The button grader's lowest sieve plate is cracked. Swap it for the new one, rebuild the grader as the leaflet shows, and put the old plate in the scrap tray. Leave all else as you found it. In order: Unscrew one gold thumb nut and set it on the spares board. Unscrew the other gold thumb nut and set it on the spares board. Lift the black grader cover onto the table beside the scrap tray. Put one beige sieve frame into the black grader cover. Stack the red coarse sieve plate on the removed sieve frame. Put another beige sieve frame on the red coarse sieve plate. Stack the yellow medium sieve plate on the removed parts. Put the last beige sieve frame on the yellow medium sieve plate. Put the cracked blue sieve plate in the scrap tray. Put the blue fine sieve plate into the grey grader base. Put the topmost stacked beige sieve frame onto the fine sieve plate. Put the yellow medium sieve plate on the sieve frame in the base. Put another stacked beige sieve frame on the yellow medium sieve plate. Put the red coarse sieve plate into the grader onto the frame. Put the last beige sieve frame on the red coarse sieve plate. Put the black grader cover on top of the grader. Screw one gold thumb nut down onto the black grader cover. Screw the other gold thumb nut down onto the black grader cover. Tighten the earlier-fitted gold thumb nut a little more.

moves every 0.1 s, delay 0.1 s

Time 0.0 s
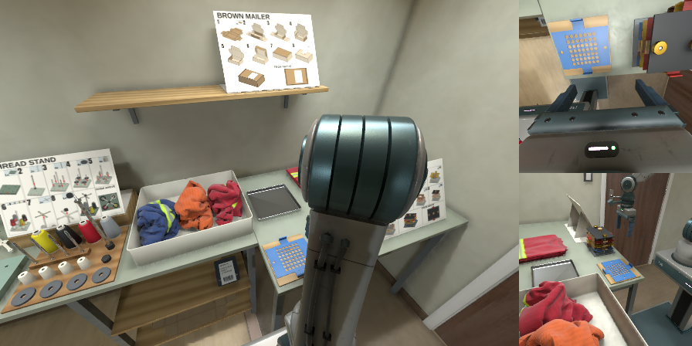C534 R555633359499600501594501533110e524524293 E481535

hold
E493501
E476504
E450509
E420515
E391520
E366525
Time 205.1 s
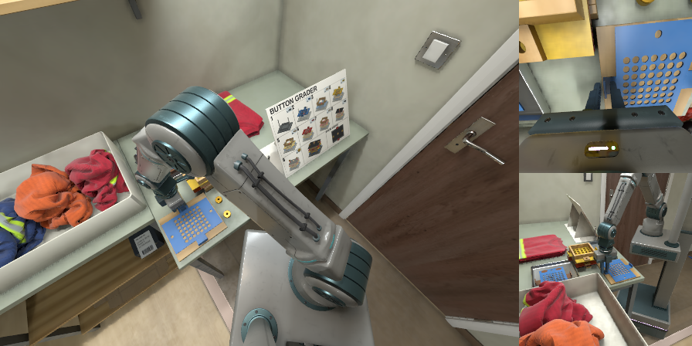C557 R426672324501600501562500422017e478547300 E506557

hold
hold
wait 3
R500497500
R500491500
R500486500
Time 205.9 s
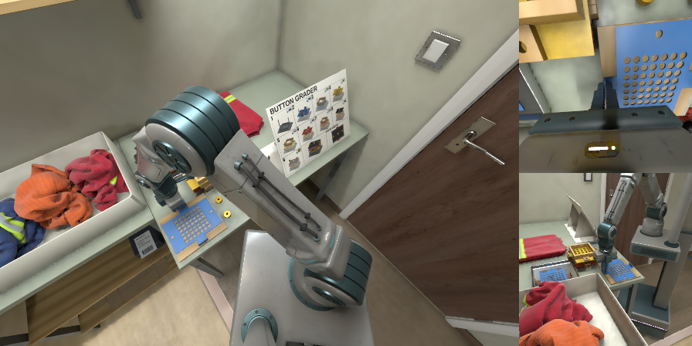C557 R426671324501600502562501422004e479547299 E506557

R500484499
R500484500499500500500
R500483500
R501478500
R501472498
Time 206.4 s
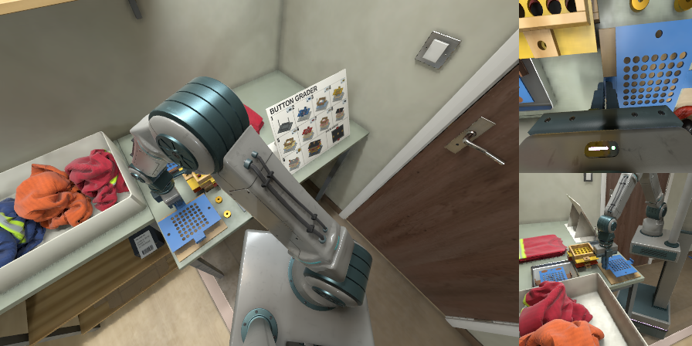C557 R426663324501600501562500422004e482543298 E506557

R502466499
R502462500
R501459500
R502459500
R507462505
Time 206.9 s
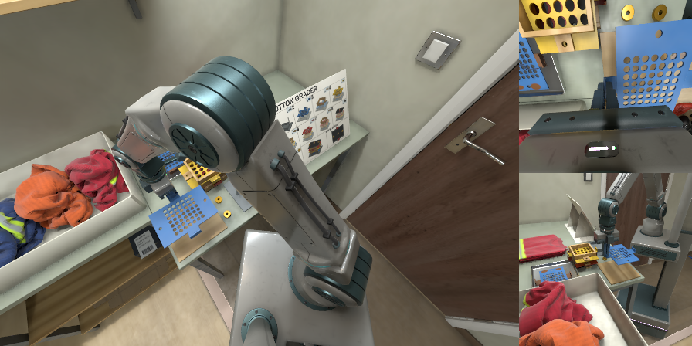C557 R427645324500600501562500422004e490535294 E506557

R515467513
R526481522
R535493529
R540500532
R541500533
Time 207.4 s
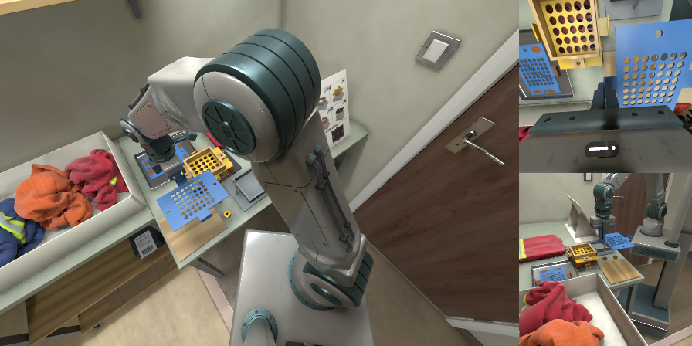C557 R438634334501600501562500422004e500529293 E506557

R541499532
R540499532
R539499531
R539498530
R540499529
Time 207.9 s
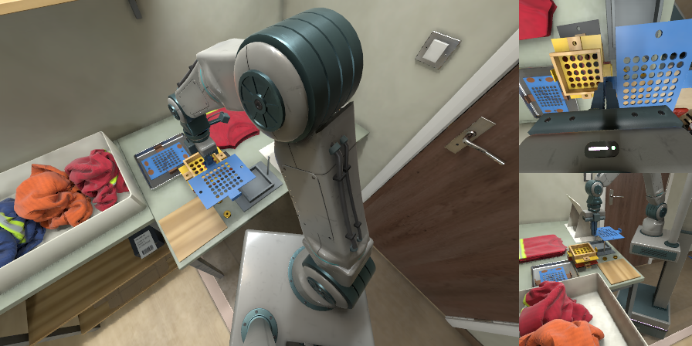C557 R459634350500600501562500422004e509527297 E506557

R541500529
R537500527
R532499523
R524501518
R516504513
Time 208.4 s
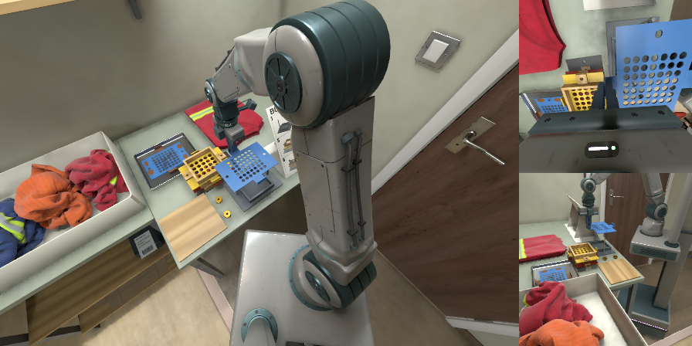C557 R477634364500600501562500422004e516526302 E506557

R508508507
R502509501
hold
R500501499
hold
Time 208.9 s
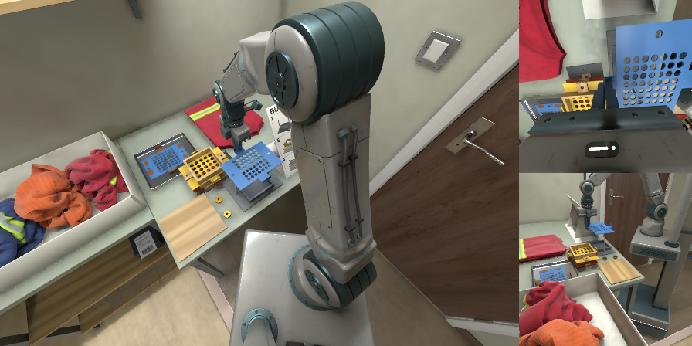C557 R480637366501600501562500422004e516528304 E506557

hold
R500501500
R500503500
R500504500
R501503499
R501503499
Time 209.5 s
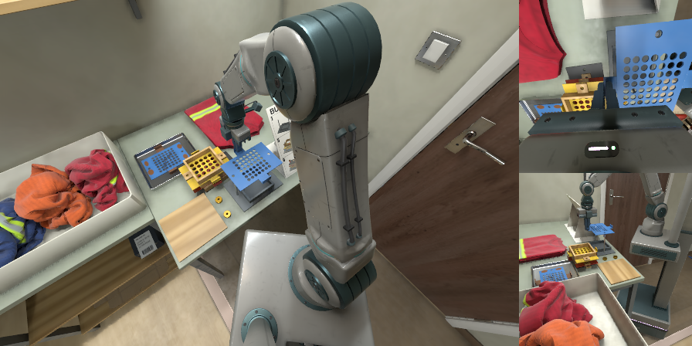C557 R480638366501600501562500422004e516528305 E506557

R501503499
R501502500
hold
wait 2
R500500499
R500501498
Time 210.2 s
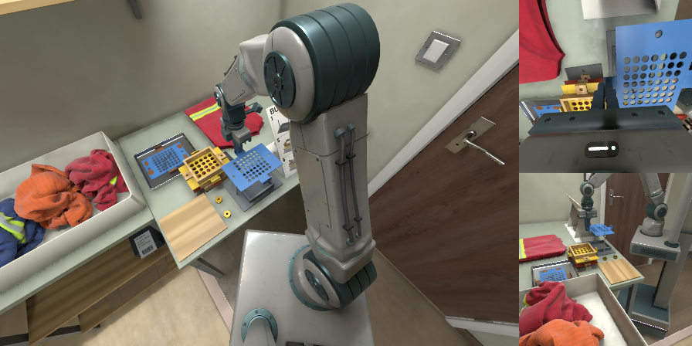C557 R481639366501600501562500422004e516528305 E506557

R500501498
R500501498
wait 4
R500500500
hold
R500501500
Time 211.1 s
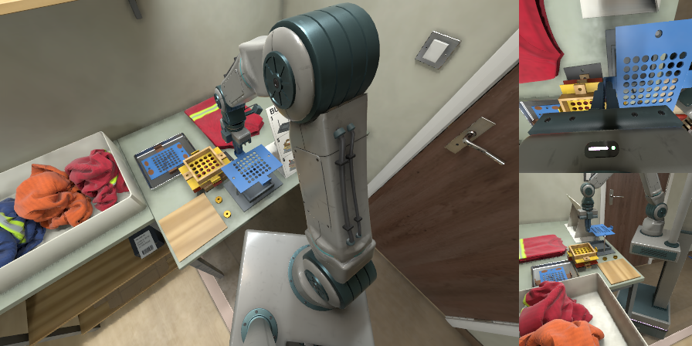C557 R481640365501600501562500422004e516528305 E506557

R500501500
R500501500
R501501500
R501502500
R501503500
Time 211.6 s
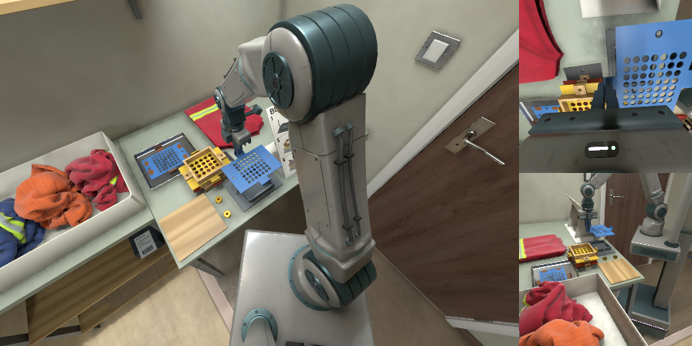C557 R481641365501600501562500422004e515528306 E506557

R501503500
R501502500
R501501500
hold
R500500500
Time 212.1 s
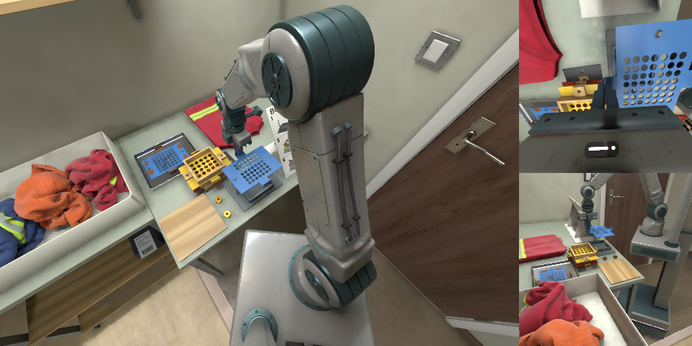C557 R481642365501600501562500422004e515529306 E506557

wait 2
R500503500
R500508500
R500511500
R500511500
R500511500
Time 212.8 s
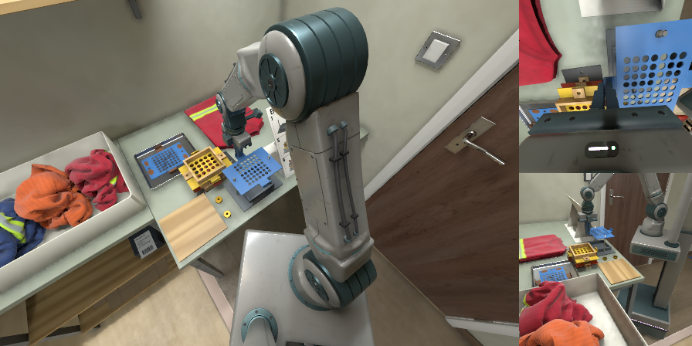C557 R481645366501600501562500422004e514530308 E506557

R500512499
R500511499
R500511499
R501511500
R501511500
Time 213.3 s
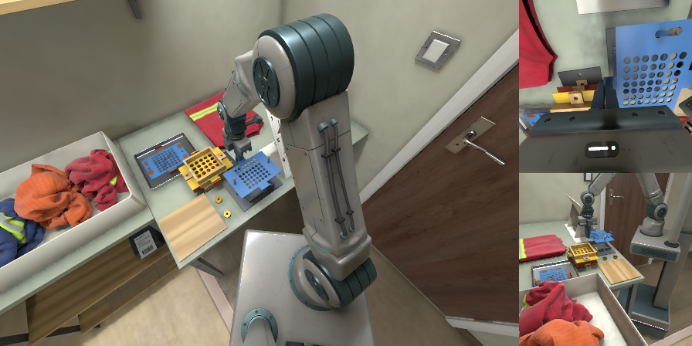C557 R481651365501600501562500422004e512532311 E506557

R500510500
R500510500
R500506500
hold
hold
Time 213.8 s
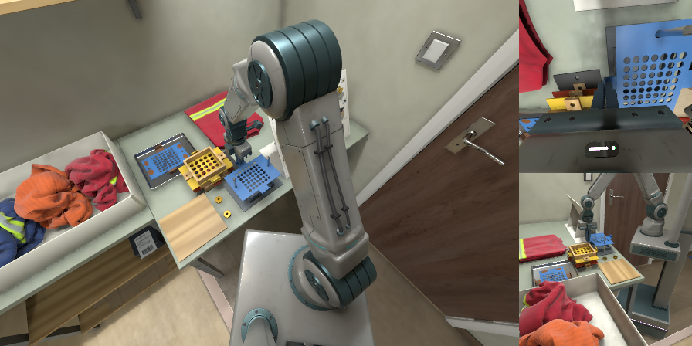C557 R481656365501600501562500422004e511534313 E506557

R500504499
R500509500
R500512500
R500512499
R500512499
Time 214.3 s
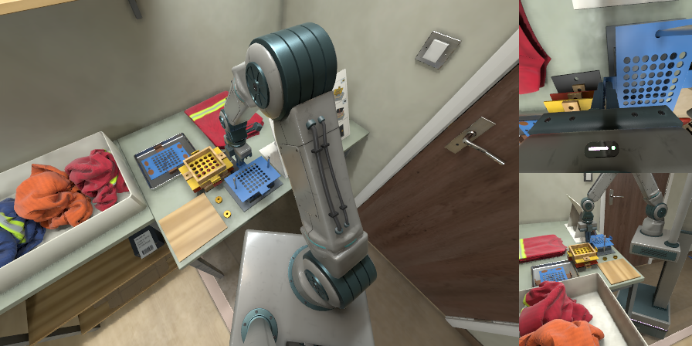C557 R481659366501600501562500422004e510536315 E506557

R500511499
R500509500
R500506500
R501505500
R501504499
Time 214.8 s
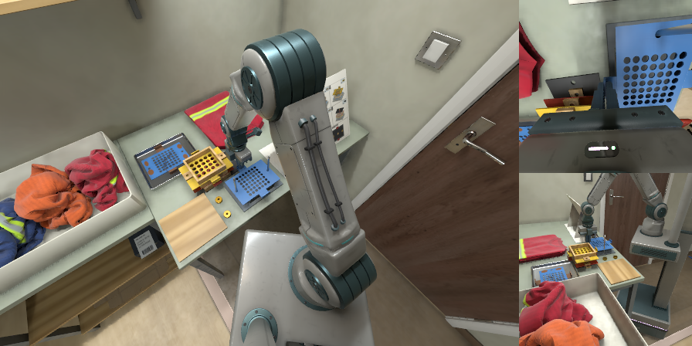C557 R480665365501600501562500422004e508538317 E506557

hold
R500500500
hold
hold
R500500500500500500514
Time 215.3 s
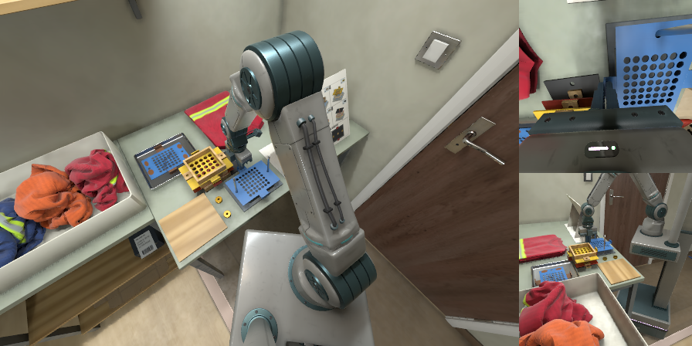C557 R481666365501600501562500422004e508539318 E506557

R500500500500500500512
hold
hold
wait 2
R501491499
R501481499501500500504
